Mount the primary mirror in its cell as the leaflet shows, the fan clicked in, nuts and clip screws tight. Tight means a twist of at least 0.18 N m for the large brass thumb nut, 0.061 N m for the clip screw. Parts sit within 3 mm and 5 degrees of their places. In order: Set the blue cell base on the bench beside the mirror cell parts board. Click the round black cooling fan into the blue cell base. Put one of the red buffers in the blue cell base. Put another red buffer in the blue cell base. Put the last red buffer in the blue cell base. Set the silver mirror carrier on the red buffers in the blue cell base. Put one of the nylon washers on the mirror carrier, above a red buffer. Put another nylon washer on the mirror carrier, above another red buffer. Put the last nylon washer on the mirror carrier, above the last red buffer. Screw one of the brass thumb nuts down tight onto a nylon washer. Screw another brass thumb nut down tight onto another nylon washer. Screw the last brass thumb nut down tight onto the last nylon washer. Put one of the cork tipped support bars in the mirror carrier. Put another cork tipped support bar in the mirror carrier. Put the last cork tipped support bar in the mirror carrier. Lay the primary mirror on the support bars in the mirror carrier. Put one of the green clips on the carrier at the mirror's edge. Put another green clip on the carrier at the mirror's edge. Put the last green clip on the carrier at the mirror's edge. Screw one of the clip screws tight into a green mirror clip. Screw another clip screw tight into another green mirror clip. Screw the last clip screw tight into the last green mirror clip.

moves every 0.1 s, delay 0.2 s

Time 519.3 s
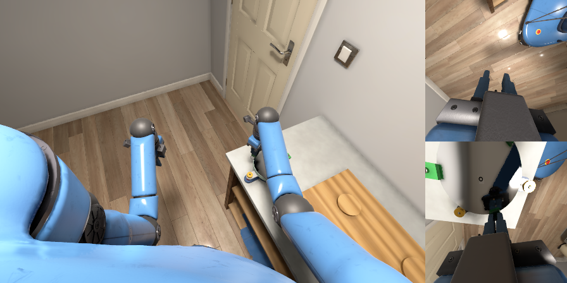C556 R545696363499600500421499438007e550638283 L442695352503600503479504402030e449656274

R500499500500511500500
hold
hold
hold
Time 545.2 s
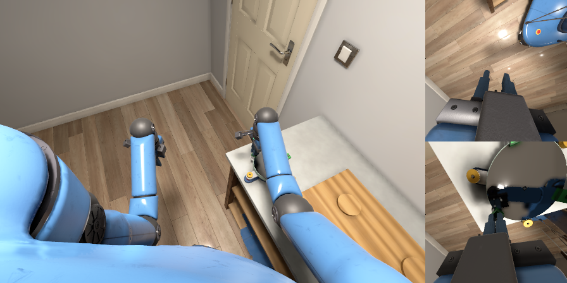C556 R545696363500600500526500403006e550638283 L442695352503600503479504402030e449656274

R500499500500512500500
R500499500500524500500
R500500500500528500500
R500500500500526500500
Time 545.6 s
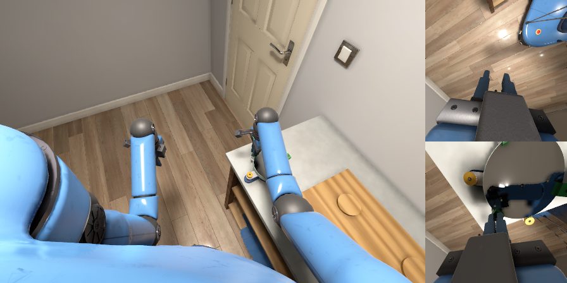C556 R545696363500600500514500401007e550638283 L442695352503600503479504402030e449656274

R500500500500516500500
hold
hold
R500500500500520500500
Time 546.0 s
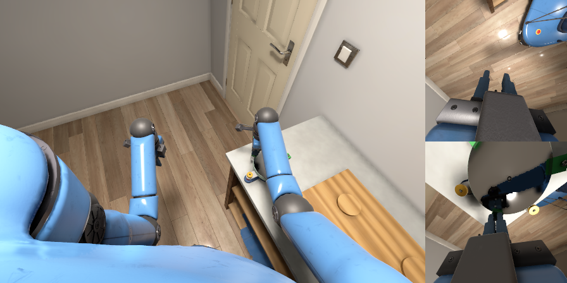C556 R545696363500600500483500401007e550638284 L442695353503600503479504402030e449656274

R500500500500541500500
R500500500500547500500
R500500500500547500500
R500500500500548500500
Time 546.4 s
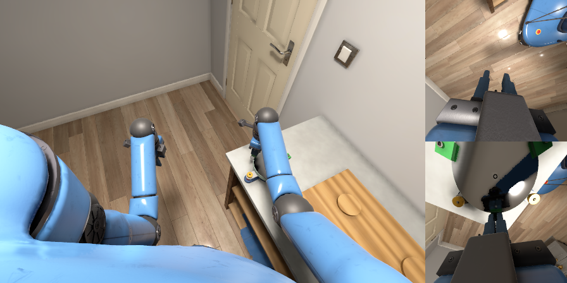C556 R545696363500600500439500420006e550638284 L442695353503600503479504402030e449656274

R500499500500545500500
R500499500500528500500
R500500500500510500500
hold
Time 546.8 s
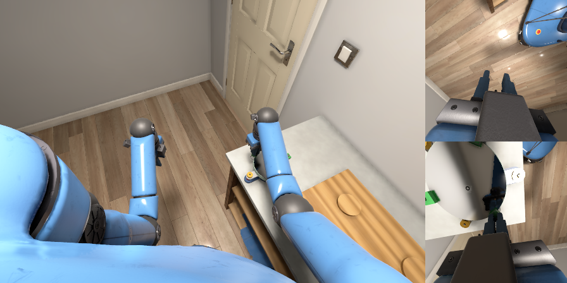C556 R545696363500600500405500468007e550638283 L442695352503600503479504402030e449656274

hold
R500500500500500500515
R500500500500500500510
hold
hold
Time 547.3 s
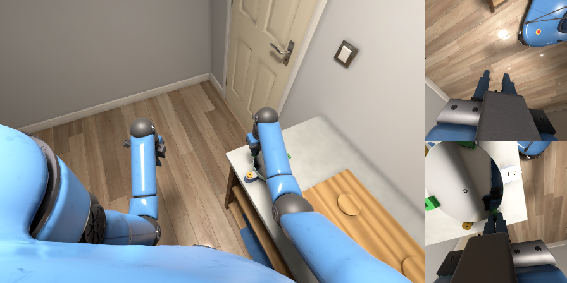C556 R545696363500600500405500470007e550637284 L442695353503600503479504402030e449656274

hold
hold
hold
hold
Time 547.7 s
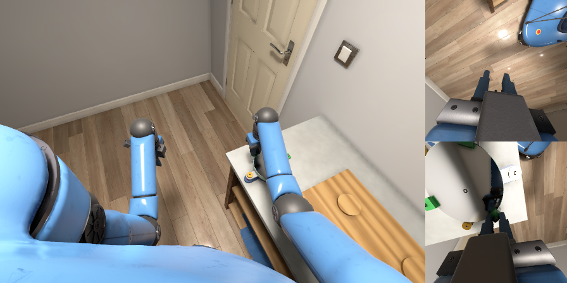C556 R545696363500600500405500470017e550637284 L442695352503600503479504402030e449656274

R501490500
R502480500
R506469499
R512462499500500500540
R520460499500500500540
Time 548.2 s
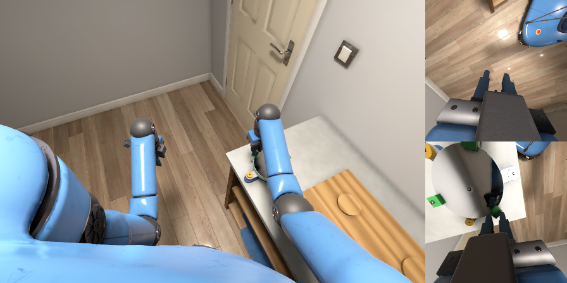C556 R545690363500600500405500470017e550637284 L442695352503600503479504402030e449656274

R525464499500500500540
R524475499499500500540
R519486500499500500540
R510494500500500500540
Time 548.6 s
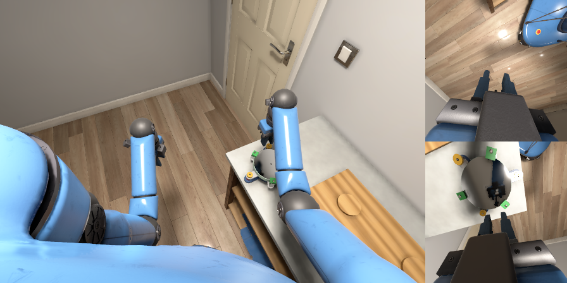C556 R556673363500600500405500470037e554636286 L442695353503600503479504402030e449656274

R502498500500500500540
R499500499500500500529
hold
R500500500
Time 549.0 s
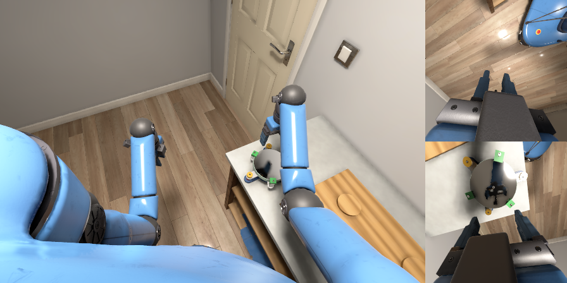C556 R558672363500600500405500470094e556635286 L442695352503600503479504402030e449656274

hold
hold
hold
hold
hold
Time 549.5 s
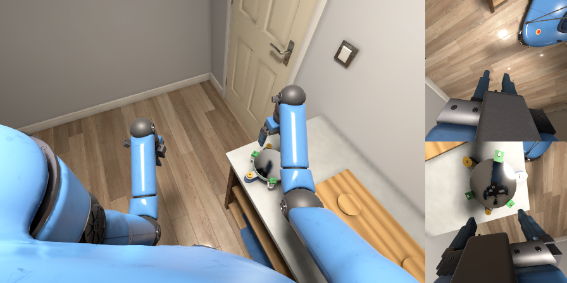C556 R558672363500600500405500470094e555635286 L442695352503600503479504402030e449656274

hold
hold
hold
hold
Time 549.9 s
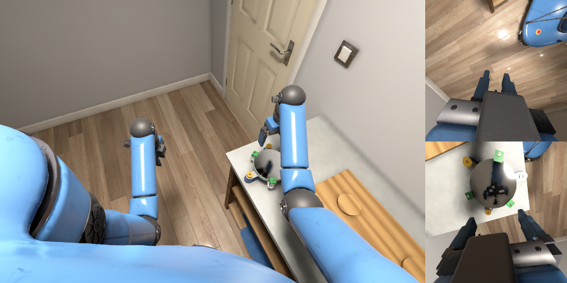C556 R558672363500600500405500470094e556635286 L442695353503600503479504402030e449656274

hold
hold
hold
hold
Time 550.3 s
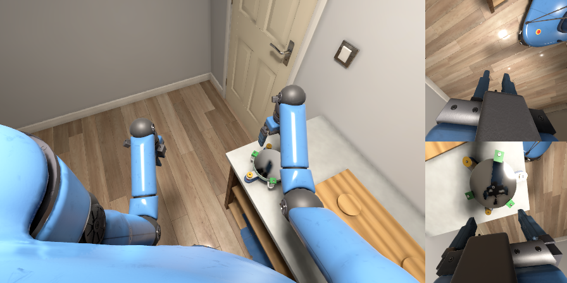C556 R558672363500600500405500470094e556635286 L442695352503600503479504402030e449656274

done
